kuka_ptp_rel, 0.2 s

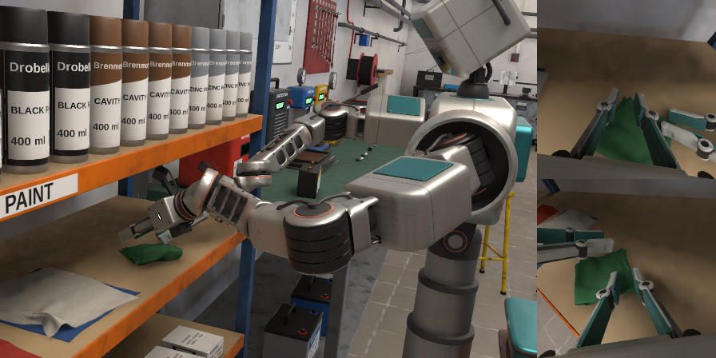R joints 91 -7 -113 69 -151 34 70, 683 230 953, 61 58 -54, 67 -74 -4, 22. L joints 63 59 -71 105 51 -47 -123, 720 316 974, 81 -23 -55, -28 -96 0, 28. Torso joints 308. Camera 71 1442 1424, 28 -93 -23, -95 -31 9

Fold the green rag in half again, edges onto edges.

R: PTP_REL {A1 -1.08, A2 -0.01, A3 0.20, A4 -0.60, A5 -0.63, A6 -0.47, A7 0.19}
